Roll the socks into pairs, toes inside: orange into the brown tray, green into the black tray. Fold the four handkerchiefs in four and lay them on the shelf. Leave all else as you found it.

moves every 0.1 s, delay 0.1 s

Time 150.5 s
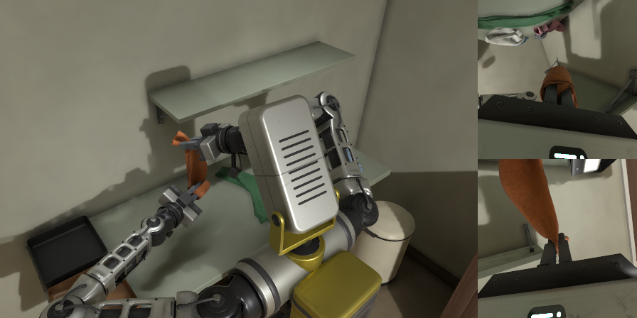C537 R463648463417538541455500410006e559638492 L474688467548506588425450544004e417680353

hold
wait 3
R500502500 L500500500494500490500
R500504500 L500500500489499480500
R500504500 L501501499487499477500
R500504499 L501501499487499477500
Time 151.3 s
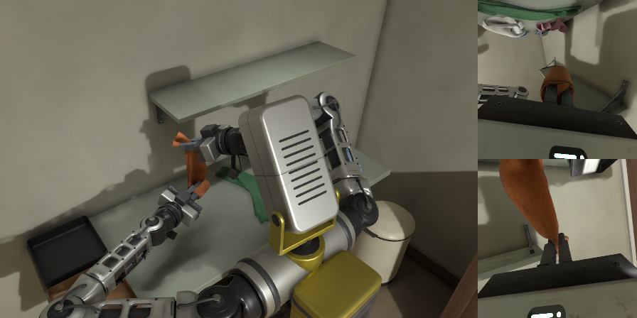C537 R463650463417538541455500410006e559638492 L474688467548506587415480548004e417680353

R500504499 L500501500487499477500
R499505500 L500501500486498476500
R499505500 L500501500486498476500
R500504499 L500500499487499476500
R500504499 L500500499487499476500
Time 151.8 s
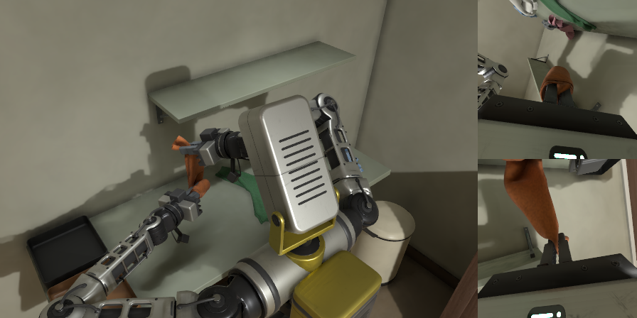C537 R463652463417538541456500410006e558639492 L474688467548506587415526545004e417680353

R500504500 L500501500487499477500
R500505500 L500501500487499477500
R500505500 L500501500487498476500
R499504500 L500500500487498476500
R499504500 L500500500487499477500
